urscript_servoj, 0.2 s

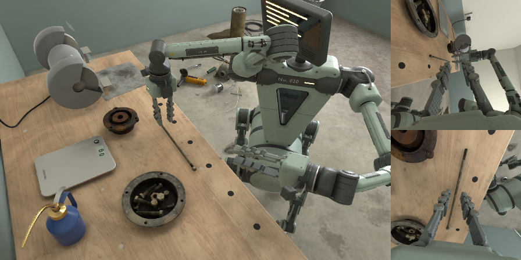R joints 136 -23 105 108 48 84 59, 405 -421 74, 0 0 -100, -71 71 0, 26. L joints 77 16 -53 72 -47 67 -146, 576 -145 149, -26 -95 -15, -2 -15 99, 29. Torso joints 230. Camera 1079 -137 715, -70 -18 -69, -25 97 0
servoj([2.3742, -0.4073, 1.8301, 1.8793, 0.8434, 1.4608, 1.0259]) # right
rq_move(199) # right
servoj([1.3459, 0.2855, -0.9327, 1.2580, -0.8174, 1.1727, -2.5413]) # left
rq_move(192) # left
set_torso([0.230])

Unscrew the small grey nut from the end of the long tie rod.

servoj([2.4236, -0.4041, 1.8845, 1.8834, 0.8071, 1.4298, 1.0533]) # right
servoj([1.2669, 0.2013, -0.8839, 1.1889, -0.7864, 1.1205, -2.6598]) # left
